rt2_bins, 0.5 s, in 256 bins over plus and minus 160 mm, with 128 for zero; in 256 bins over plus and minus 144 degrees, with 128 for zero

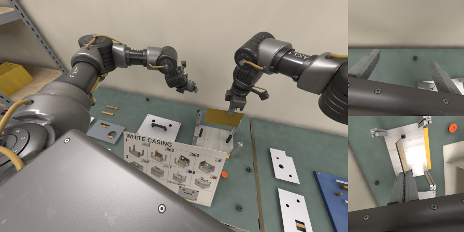R 588 5 270, 2 -3 -100, -96 -27 -1, 1. L 662 260 256, 67 0 -74, 1 -100 0, 95. Base. Camera 115 38 732, 54 31 -78, 49 -87 0

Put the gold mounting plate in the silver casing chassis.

0 128 129 84 127 128 128 254 128 128 128 128 128 128 35 128 128 128
